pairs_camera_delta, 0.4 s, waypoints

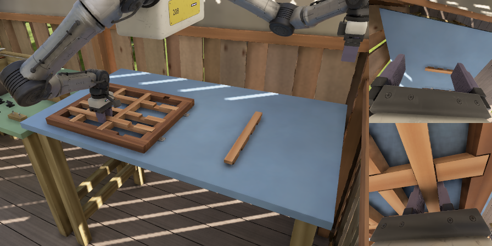R -327 -21 1198, 5 85 52, -47 48 -74, 27. L 535 -228 941, 5 85 52, -47 48 -74, 94. Camera 1465, -5 -85 -52

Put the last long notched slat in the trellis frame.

R: position x=+0 y=+4 z=+3 grip=+17 | L: position x=+0 y=+0 z=+0
